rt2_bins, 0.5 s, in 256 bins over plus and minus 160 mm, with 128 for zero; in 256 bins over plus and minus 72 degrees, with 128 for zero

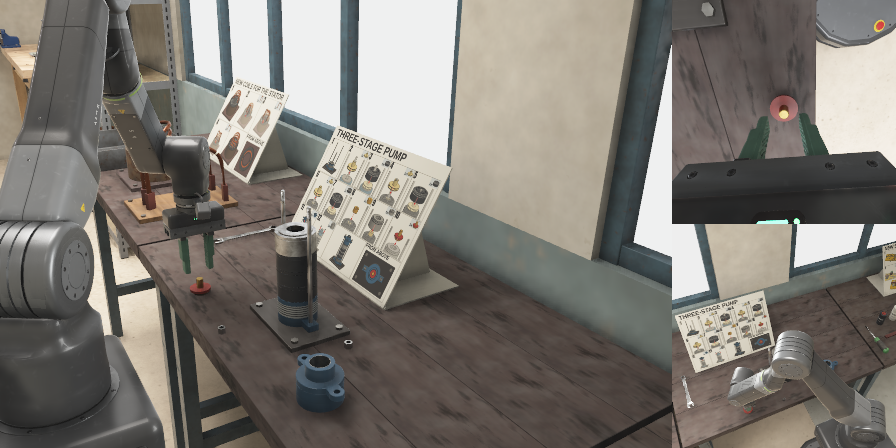R 374 358 64, 0 0 -100, -100 0 0, 36. Base. Camera 32 -769 606, 47 80 -37, 86 -51 0

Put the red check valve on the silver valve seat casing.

0 128 128 118 128 128 129 190 128 128 128
